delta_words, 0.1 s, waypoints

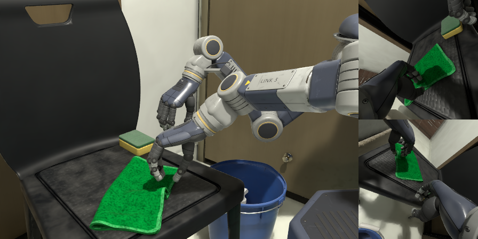R 2 400 895, 0 100 0, -78 0 -63, 29, tips 14 25 124, 21 70 126, 4 69 125, -13 70 122, -27 71 110. L -22 412 675, -17 97 -17, 97 13 -22, 18, tips 15 -30 125, 21 -64 125, 4 -64 125, -13 -63 121, -28 -66 109. Camera 904, 0 38 92, 100 0 0

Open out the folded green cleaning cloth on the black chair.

R right 0 tipaway 0 close 1t500501500m500498500r500498500l500500500 L left 4 down 32 near 8 tipnear 6 cw 5 tipleft 8 close 1t500500500i500500500m500500500r500500500l500500500
